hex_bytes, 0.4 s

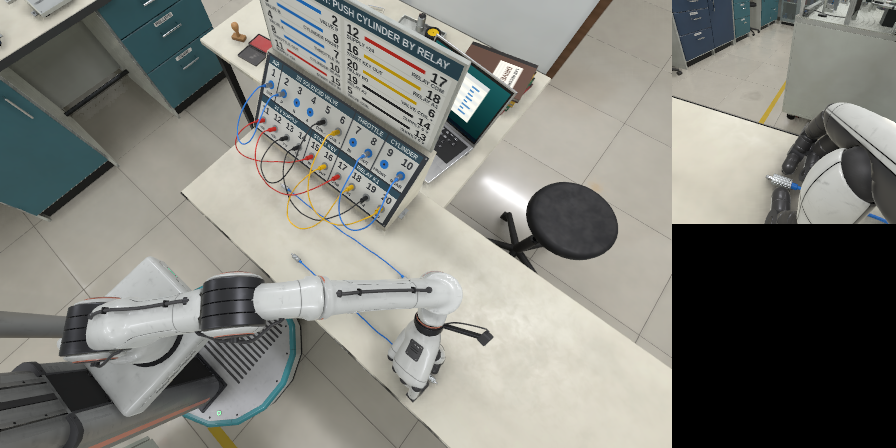R 202 891 -91, 34 89 -28, -66 1 -75, 8, tips 24 46 155, 25 88 156, 9 62 105, -14 57 94, -30 56 84. Base. Camera 892, -4 93 36, 100 5 0

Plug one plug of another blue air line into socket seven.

7EE801830800800800F2580180F7FD8017FE7F4800800800800800800800800800800800800
